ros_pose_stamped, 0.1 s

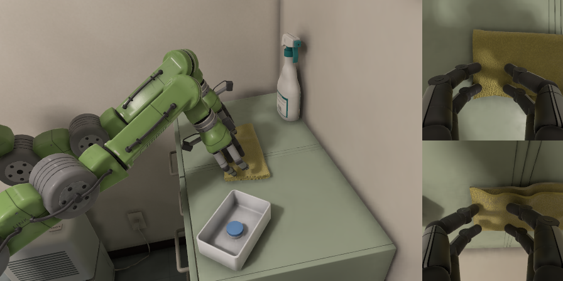R 688 168 0, 42 -2 -91, 4 100 0, 38, tips 18 -26 147, 18 28 147, -18 26 146, -18 -26 147. L 693 331 -2, 42 -1 -91, -4 -100 0, 32, tips 18 24 146, 18 -24 147, -18 -25 146, -18 25 146. Camera 583 -473 556, 6 80 -59, 98 -15 -11
right_pose: {position: {x: 0.6884, y: 0.1678, z: -0.0005}, orientation: {x: 0.019, y: 0.976, z: -0.004, w: 0.218}}
right_gripper: {position: 0.0384}
right_thumb: {thumb_x: 0.0182, thumb_y: -0.0264, thumb_z: 0.1466}
right_index: {index_x: 0.0184, index_y: 0.0280, index_z: 0.1472}
right_middle: {middle_x: -0.0184, middle_y: 0.0265, middle_z: 0.1464}
right_ring: {ring_x: -0.0184, ring_y: -0.0262, ring_z: 0.1466}
left_pose: {position: {x: 0.6934, y: 0.3314, z: -0.0017}, orientation: {x: 0.977, y: -0.018, z: 0.214, w: 0.003}}
left_gripper: {position: 0.0323}
left_thumb: {thumb_x: 0.0184, thumb_y: 0.0240, thumb_z: 0.1461}
left_index: {index_x: 0.0184, index_y: -0.0243, index_z: 0.1467}
left_middle: {middle_x: -0.0184, middle_y: -0.0246, middle_z: 0.1460}
left_ring: {ring_x: -0.0184, ring_y: 0.0246, ring_z: 0.1459}

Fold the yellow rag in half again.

right_pose: {position: {x: 0.6872, y: 0.1567, z: 0.0181}, orientation: {x: 0.019, y: 0.976, z: -0.004, w: 0.218}}
right_gripper: {position: 0.0374}
right_thumb: {thumb_x: 0.0182, thumb_y: -0.0263, thumb_z: 0.1461}
right_index: {index_x: 0.0184, index_y: 0.0269, index_z: 0.1465}
right_middle: {middle_x: -0.0184, middle_y: 0.0266, middle_z: 0.1464}
right_ring: {ring_x: -0.0184, ring_y: -0.0259, ring_z: 0.1465}
left_pose: {position: {x: 0.6955, y: 0.3269, z: 0.0146}, orientation: {x: 0.979, y: -0.018, z: 0.202, w: 0.003}}
left_gripper: {position: 0.0325}
left_thumb: {thumb_x: 0.0184, thumb_y: 0.0241, thumb_z: 0.1460}
left_index: {index_x: 0.0184, index_y: -0.0245, index_z: 0.1467}
left_middle: {middle_x: -0.0184, middle_y: -0.0246, middle_z: 0.1470}
left_ring: {ring_x: -0.0184, ring_y: 0.0246, ring_z: 0.1469}
